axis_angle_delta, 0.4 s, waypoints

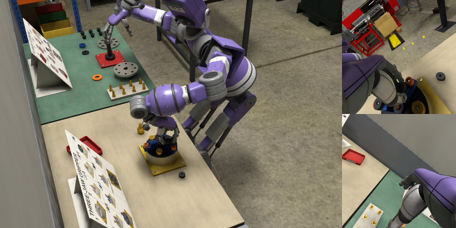R 422 -156 331, 0 0 -100, 100 0 0, 96, tips 15 -12 123, 21 106 124, 4 106 125, -13 107 122. L 428 391 118, 0 0 -100, 99 -10 0, 23, tips 15 -27 124, 24 -66 125, 6 -65 126, -10 -40 66. Base. Camera 888 1447 1211, -32 -70 -64, -90 43 -2

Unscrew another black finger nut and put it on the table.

left position: 0.0 0.0 0.0; rotation: 0.00 0.00 1.00 15.5; gripper: 0.5; thumb: 0.2 -2.1 -0.7; index: -0.1 0.9 -0.3; middle: -0.1 1.1 -0.4; ring: 0.0 0.0 -0.2
base: 0.0 0.0 0.0
